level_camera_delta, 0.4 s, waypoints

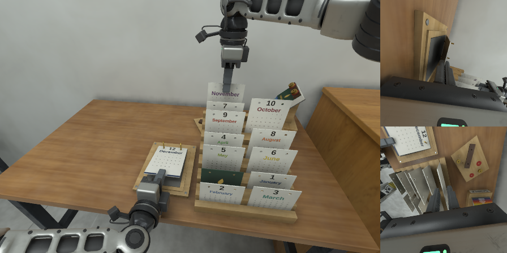R 109 219 496, 0 100 -1, 13 1 99, 18. L -85 428 333, 14 19 97, 2 -98 19, 1. Base. Head -21 37. Camera 476, 0 60 80, 100 0 0

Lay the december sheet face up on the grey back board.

R500501500500500500482 L500501500499500500514 B500500500 E501500
